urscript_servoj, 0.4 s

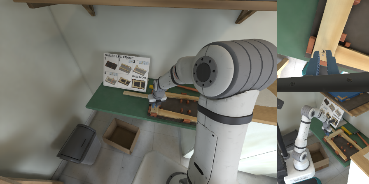R joints -39 24 119 0 33 0, 424 291 904, 6 5 -100, 62 -78 0, 14. Torso joints 477. Base. Head 29 47. Camera -7 189 1508, 60 33 -73, 49 -87 0
servoj([-0.6754, 0.4114, 2.0828, -0.0003, 0.5673, 0.0031])
rq_move(223)
set_torso([0.477])
set_base([0.000, 0.000, 0.0000])
set_head([0.5067, 0.8210])

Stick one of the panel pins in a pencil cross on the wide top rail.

servoj([-0.6777, 0.3601, 2.0622, -0.0006, 0.6403, 0.0054])
set_base([0.000, 0.000, -0.0001])
set_head([0.5092, 0.8209])
